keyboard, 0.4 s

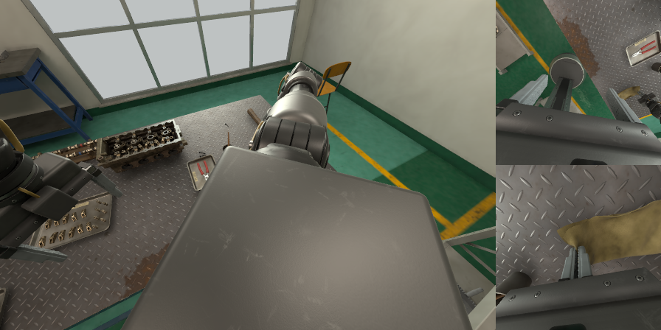R 78 768 591, -3 100 4, 58 5 -82, 4. L -288 298 103, 0 100 0, 32 0 95, 110. Camera 831, 0 79 61, 100 0 0

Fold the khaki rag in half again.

R> d4 r12 s6 i1 j1
